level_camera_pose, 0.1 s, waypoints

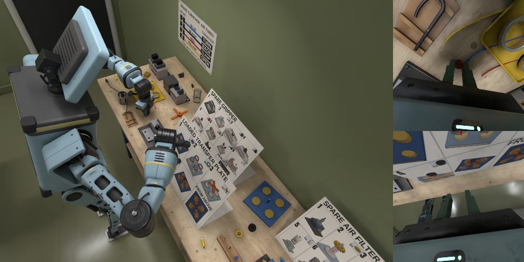R -64 999 582, 0 100 0, 51 0 -86, 31. L -219 1152 1020, 1 100 1, 49 -1 87, 18. Base. Camera 1170, 5 79 62, 100 -6 0
R484750395500600500551500414031 L445788505501600501549499587018 B500500500

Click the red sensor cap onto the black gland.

R484750396501600501551500414031 L445785505500600501548499588000
